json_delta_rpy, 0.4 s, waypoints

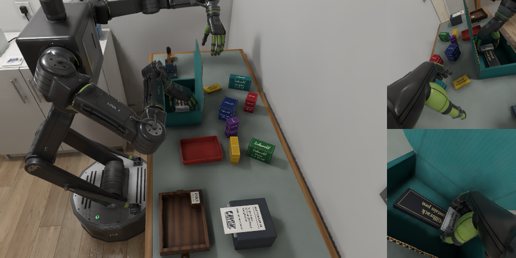R 419 -38 38, 2 0 -100, 100 -1 2, 57, tips 15 10 124, 21 82 125, 4 82 125, -13 82 122, -28 90 109. L 563 218 172, -24 -11 -97, -32 95 -3, 90, tips 15 6 125, 21 -99 126, 4 -99 125, -13 -100 122, -27 -96 106. Base. Camera 369 -892 789, 8 69 -72, 99 -11 1

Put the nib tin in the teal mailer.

{"right": {"position": {"x": -0.1, "y": 0.0, "z": -0.5}, "grip": 0.74, "thumb": {"thumb_x": 0.0, "thumb_y": -8.5, "thumb_z": 0.0}, "index": {"index_x": 0.0, "index_y": 8.3, "index_z": -0.4}, "middle": {"middle_x": 0.0, "middle_y": 8.8, "middle_z": 0.2}, "ring": {"ring_x": 0.0, "ring_y": 9.4, "ring_z": 0.0}, "little": {"little_x": 0.1, "little_y": 6.1, "little_z": -2.0}}, "left": {"position": {"x": 0.2, "y": -0.1, "z": 0.1}, "rotation": {"roll": 0.1, "pitch": 0.0, "yaw": 0.0}, "grip": 0.93, "thumb": {"thumb_x": 0.1, "thumb_y": 0.5, "thumb_z": 0.0}, "index": {"index_x": 0.0, "index_y": 0.1, "index_z": 0.0}, "middle": {"middle_x": 0.0, "middle_y": -0.2, "middle_z": 0.0}, "ring": {"ring_x": 0.0, "ring_y": -0.2, "ring_z": 0.0}, "little": {"little_x": -0.7, "little_y": -3.3, "little_z": -2.0}}, "base": {"forward": 0.0, "left": 0.2, "turn_left": 0.0}}
